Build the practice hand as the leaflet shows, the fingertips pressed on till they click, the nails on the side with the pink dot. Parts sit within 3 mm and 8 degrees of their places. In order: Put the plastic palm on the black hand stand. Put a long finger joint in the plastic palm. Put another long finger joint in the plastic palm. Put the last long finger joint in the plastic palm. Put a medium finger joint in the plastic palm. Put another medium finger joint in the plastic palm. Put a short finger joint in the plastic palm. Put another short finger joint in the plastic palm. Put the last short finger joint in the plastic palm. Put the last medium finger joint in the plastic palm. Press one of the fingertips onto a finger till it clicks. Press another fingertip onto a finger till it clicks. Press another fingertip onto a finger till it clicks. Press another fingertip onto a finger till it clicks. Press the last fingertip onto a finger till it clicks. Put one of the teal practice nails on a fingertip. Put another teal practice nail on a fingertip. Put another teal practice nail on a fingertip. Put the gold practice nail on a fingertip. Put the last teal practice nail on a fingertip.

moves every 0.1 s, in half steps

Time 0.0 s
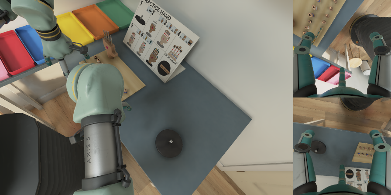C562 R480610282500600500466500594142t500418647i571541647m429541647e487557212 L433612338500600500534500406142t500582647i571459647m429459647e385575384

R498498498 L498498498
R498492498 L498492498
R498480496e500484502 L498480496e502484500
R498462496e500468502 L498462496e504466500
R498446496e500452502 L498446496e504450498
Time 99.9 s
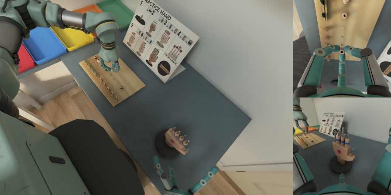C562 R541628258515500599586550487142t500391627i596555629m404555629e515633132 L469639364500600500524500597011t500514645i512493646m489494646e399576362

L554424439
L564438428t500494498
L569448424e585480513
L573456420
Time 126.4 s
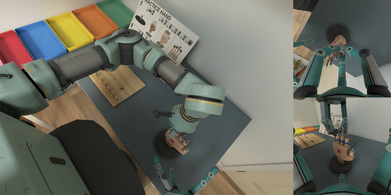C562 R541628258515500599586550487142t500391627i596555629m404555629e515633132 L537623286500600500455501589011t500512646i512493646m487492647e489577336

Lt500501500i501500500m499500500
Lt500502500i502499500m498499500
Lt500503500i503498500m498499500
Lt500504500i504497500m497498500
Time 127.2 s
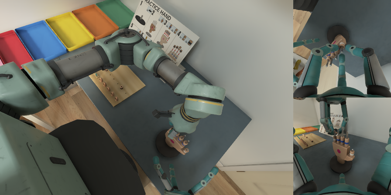C562 R541628258515500599586550487142t500391627i596555629m404555629e515633132 L537623286500600500455501589023t500519647i516490646m483490647e489577336

Li501500500
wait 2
L496492500t500501500i502499500m498499500
L498484500
L498470500t500501500
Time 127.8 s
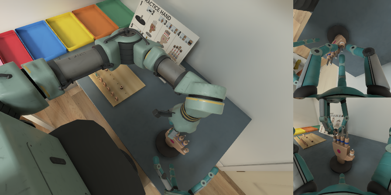C562 R541628258515500599586550487142t500391627i596555629m404555629e515633132 L537621286500600499455501589026t500521647i518490646m482489646e489576336

L498456500t500501500
L496440500502500500500
L492434504
L474446525
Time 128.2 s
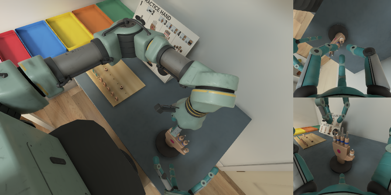C562 R541628258515500599586550487142t500391627i596555629m404555629e515633132 L536611286500600500455500589027t500521647i519489646m481489646e490569336

L453466551
L433492574500498500500
L425508586e420518569
L423516587
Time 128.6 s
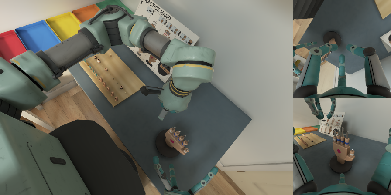C562 R541628258515500599586550487142t500391627i596555629m404555629e514633132 L525610300501600500455500589027t500522647i519489646m481489646e478567346

L425516588
L423514585500498502500
L419516585
L415518585
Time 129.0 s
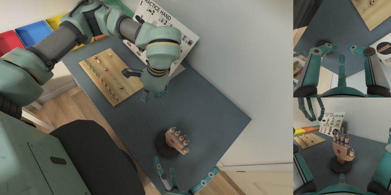C562 R541628258515500599586550487142t500391627i596555629m404555629e515634132 L510613316500600500454500589027t500522647i519489646m481489646e459570357

L415518585
L419520585
L423522583
L425524586500498500500
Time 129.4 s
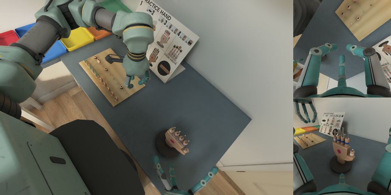C562 R541628258515500599586550487142t500391627i596555629m404555629e515634132 L495617333500600500454500589027t500522647i519489646m481489646e437572364

L423524587
L423522587
L423518587
L425520586502498500500
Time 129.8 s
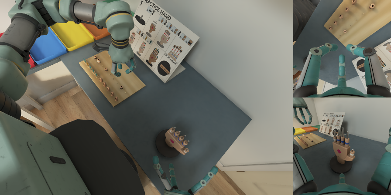C562 R541628258515500599586550487142t500391627i596555629m404555629e515634132 L481622349500600500453500588027t500522647i519489646m481489646e415573365

L425522586
L427522586
L425520588
L425518586
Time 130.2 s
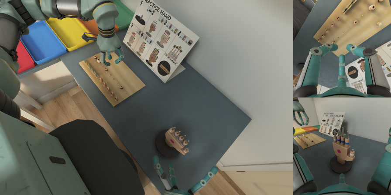C562 R541628258515500599586550487142t500391627i596555629m404555629e515634132 L467626366500600500452500588027t500522647i519489646m481489646e399573362

L423518585502498500500
L423518583
L423520581
L425524584
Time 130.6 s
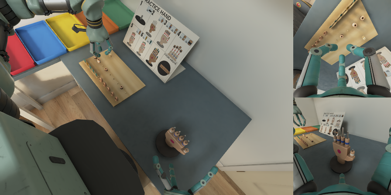C562 R541628258515500599586550487142t500391627i596555629m404555629e515634132 L452631382500600500452500588027t500522647i519489646m481489646e387573359

L427528586500498500500
L433534582
L442544571
L453554553
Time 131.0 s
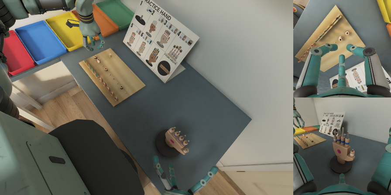C562 R541628258515500599586550487142t500391627i596555629m404555629e515634132 L440639397500600499451501587027t500522647i519489646m481489646e383574357

L464562536
L477562523
L487556511
L496546506
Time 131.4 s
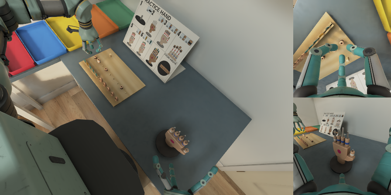C562 R541628258515500599586550487142t500391627i596555629m404555629e515634132 L436650402500600500451500587027t500522647i519489646m481489646e384577357

L500536500
L500526498
L500516498
L500506498
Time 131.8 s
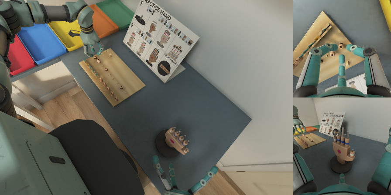C562 R541628258515500599586550487142t500391627i596555629m404555629e515634132 L436656402500600500451500587027t500522647i519489646m481489646e385579357

hold
hold
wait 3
L502496496
hold
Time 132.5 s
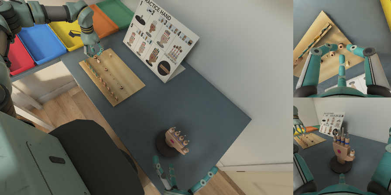C562 R541628258515500599586550487142t500391627i596555629m404555629e515634132 L436656402500600500451500587027t500522647i519489646m481489646e385579357

hold
L500496496
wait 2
L498500498
L498502496
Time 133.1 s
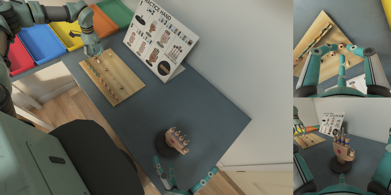C562 R541628258515500599586550487142t500391627i596555629m404555629e515634132 L436656402500600500451500587027t500522647i519489646m481489646e385579357

L498508496
L498512496
L496514496
L496516496
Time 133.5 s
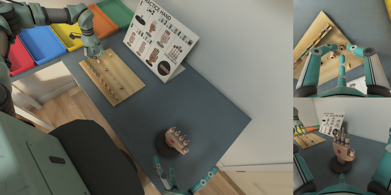C562 R541628258515500599586550487142t500391627i596555629m404555629e515634132 L436659402500600500451500587027t500522647i519489646m481489646e385580357

L498514496
L500514496
L500508498
L500504498
